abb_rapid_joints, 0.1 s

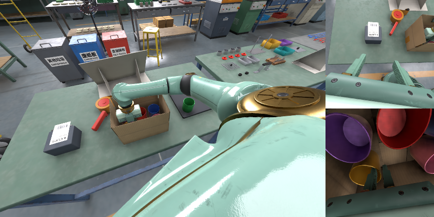R joints 66 30 -76 89 113 -108 114, 441 -127 834, -24 10 -97, -39 -92 0, 16. L joints 55 75 -32 134 109 -90 46, 432 266 1085, 47 -33 -82, -57 -82 0, 70. Torso joints 329. Base. Head -42 52. Camera 125 -50 1358, 46 -41 -79, -67 -74 0
T_ROB_R: MoveAbsJ [65.7,30.2,-76.4,89.4,112.5,-108.3,113.9], vmax, fine, tool0;
T_ROB_R: g_MoveTo 15.7;
T_ROB_L: MoveAbsJ [54.6,75.0,-32.2,134.1,109.1,-90.1,45.8], vmax, fine, tool0;
T_ROB_L: g_MoveTo 69.9;
Set_torso [329.2];
Set_base [0.0,0.0,0.0];
Set_head [-42.2,51.9];

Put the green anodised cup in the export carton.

T_ROB_R: MoveAbsJ [68.5,31.1,-76.9,91.7,115.9,-110.1,116.5], vmax, fine, tool0;
T_ROB_L: MoveAbsJ [54.6,75.0,-32.2,134.2,109.1,-90.0,45.8], vmax, fine, tool0;
Set_base [-0.1,0.0,0.0];
Set_head [-42.0,51.9];
